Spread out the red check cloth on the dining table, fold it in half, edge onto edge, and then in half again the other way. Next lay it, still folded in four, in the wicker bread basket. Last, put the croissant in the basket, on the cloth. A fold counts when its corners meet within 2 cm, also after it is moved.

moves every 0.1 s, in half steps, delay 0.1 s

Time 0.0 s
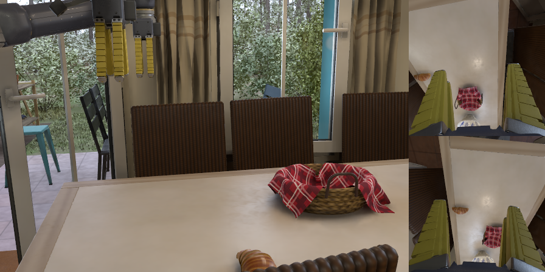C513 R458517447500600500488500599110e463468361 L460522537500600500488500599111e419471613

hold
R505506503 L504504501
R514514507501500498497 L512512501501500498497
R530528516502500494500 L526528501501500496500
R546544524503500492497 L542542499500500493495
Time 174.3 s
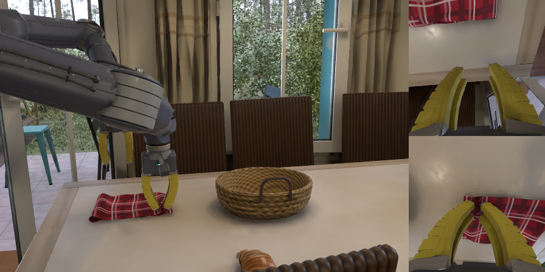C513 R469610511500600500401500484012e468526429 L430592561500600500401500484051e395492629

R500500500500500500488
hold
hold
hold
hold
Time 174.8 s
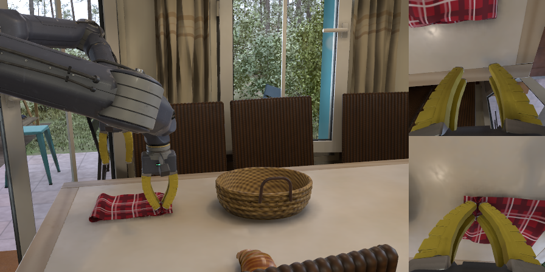C513 R469610511500600500401500484002e468526429 L430592561500600500401500484051e395492629

hold
hold
hold
hold
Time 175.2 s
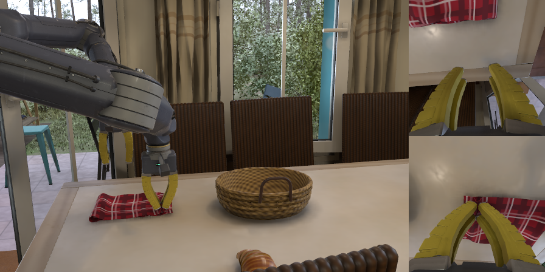C513 R469610511500600500401500484000e468526429 L430592561500600500401500484051e395492629

hold
hold
hold
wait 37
R496492499
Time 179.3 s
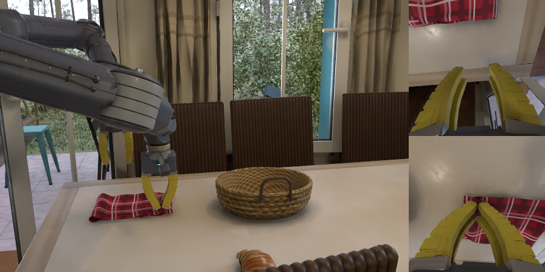C513 R469610511500600500401500484000e468526429 L430592561500600500401500484051e395492629

R491482499
R483468496
R473458494
R460448492
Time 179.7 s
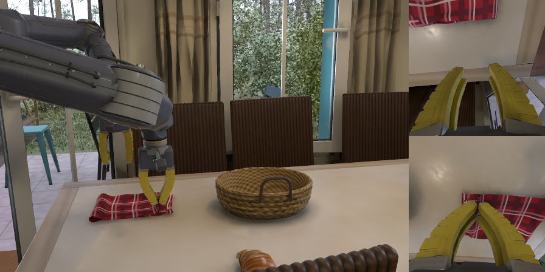C513 R467605511500600500401500484000e469524428 L430592561500600500401500484051e395492629

R448446491
R436450488
R428458485
R424470485
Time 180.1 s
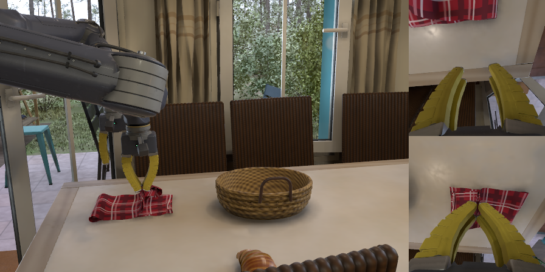C513 R455595509500600500401500484000e471518426 L430592561500600500401500484051e395492629

R419482484e500494507
R416496485
R418508486
R421522485e487540513
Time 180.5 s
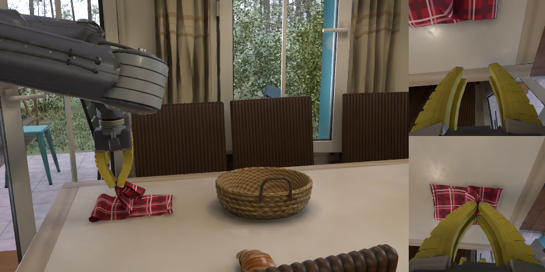C513 R437592505500600500401500484000e471518427 L430592561500600500401500484051e395492629

R425530486e478564507
R432538486e471578500
R442542490e469578499
R452542492e471566500
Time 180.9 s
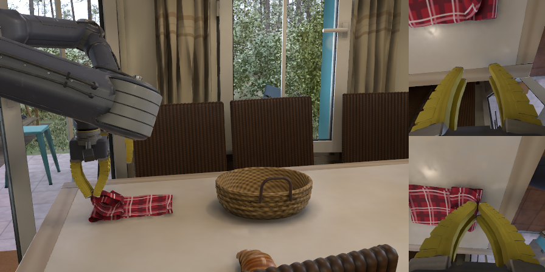C513 R424598503500600500401500484000e467529428 L430592561500600500401500484051e395492629

R461538493e474554499
R473526494e482536498
R483516496
R494508498
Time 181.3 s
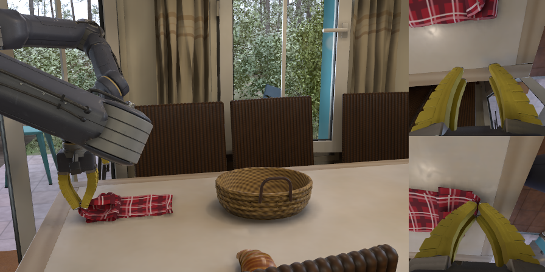C513 R417605501500600500401500484000e462540428 L430592561500600500401500484051e395492629

hold
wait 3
R500502500500500500516
R497504501500500500534
R493504500
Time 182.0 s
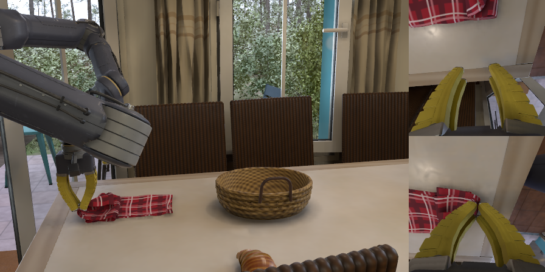C513 R417606501500600500401500484000e461541428 L430592561500600500401500484051e395492629

R489500498500500500540
R487496498500500500540e493512500
R487492498500500500536e493512500
R491484499
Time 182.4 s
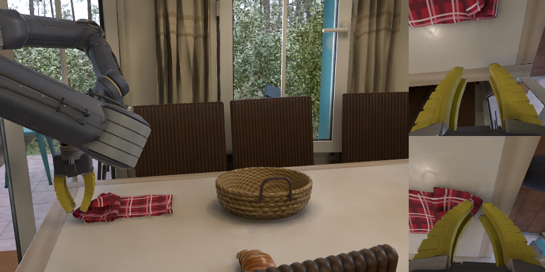C513 R415606501500600500401500484021e461542428 L430592561500600500401500484051e395492629

R496476499
R500468500
R502464501
R506466502
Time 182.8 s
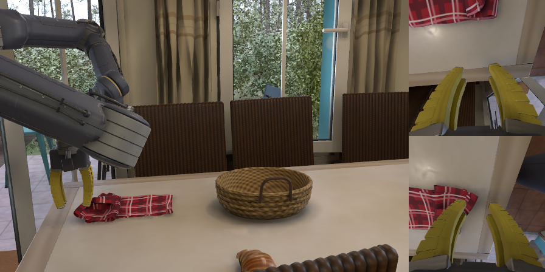C513 R414601501500600500401500484046e462540429 L430592561500600500401500484051e395492629

R504474501
R504484501
R504490501
R502496501
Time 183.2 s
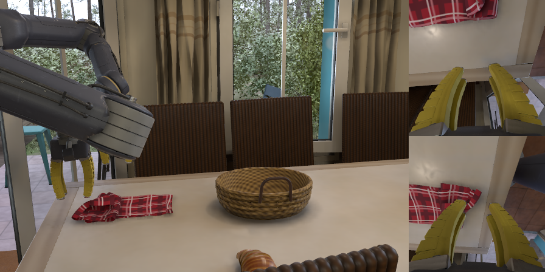C513 R414596501500600500401500484046e463537430 L430592561500600500401500484051e395492629

hold
hold
R504506498507500500503
R508512496516500501510
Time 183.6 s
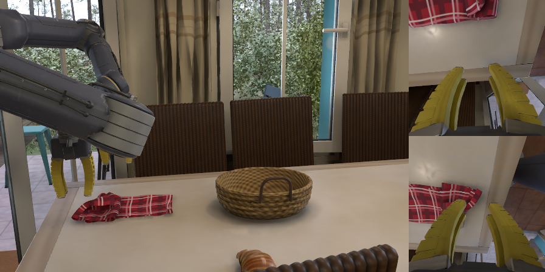C513 R415595501500600500401500484046e463537430 L430592561500600500401500484051e395492629

R513518492527500503500
R517520490531500504514
R514526490528500505500
R509530494524500504500
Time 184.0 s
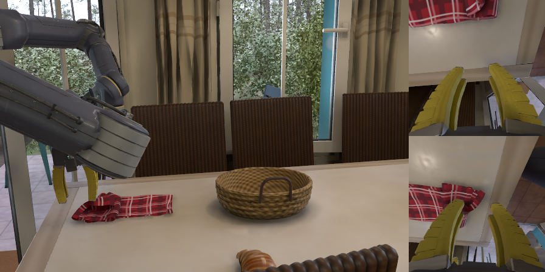C513 R417599499498598518401501484061e460546412 L430592561500600500401500484051e395492629

R502536497518500502500
R502536497512500501500
R501530498507500500500
R500522500506500499500
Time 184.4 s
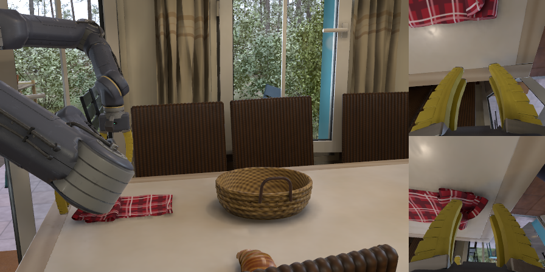C513 R418606499496596529401501484061e455554403 L430592561500600500401500484051e395492629

R500514500
hold
hold
hold
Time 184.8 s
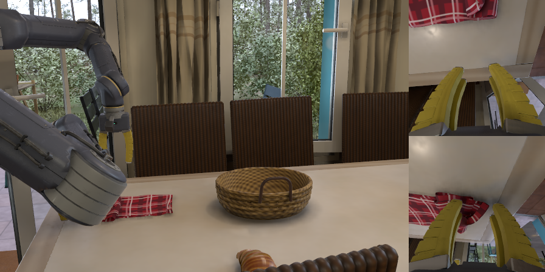C513 R418609499497595530401501484061e454555401 L430592561500600500401500484051e395492629

R498502499487500498492
R498504499473500497484
R496506499469500496500
R492508497471500497477
